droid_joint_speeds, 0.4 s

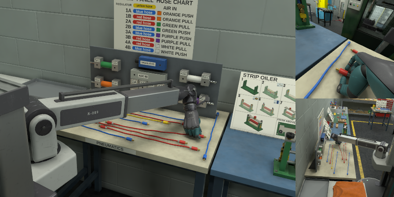R joints 20 85 282 -36 -102 149, 690 -372 -3, 15 -33 -93, -96 -29 -5, 6, tips 17 29 104, 18 66 105, 6 34 80, -8 30 73, -18 31 65. Torso joints 574. Base. Camera -561 -793 719, 80 46 -38, 51 -86 4

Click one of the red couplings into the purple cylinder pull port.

[0.00, 0.05, -0.003, -0.01, -0.04, -0.03, 0.94, 0.000, 0.002, 0.000, 0.000, 0.000, 0.000, 0.001, 0.003, 0.011, 0.000, 0.002, 0.007, -0.001, 0.002, 0.014, 0.000, 0.000, 0.000, 0.000]
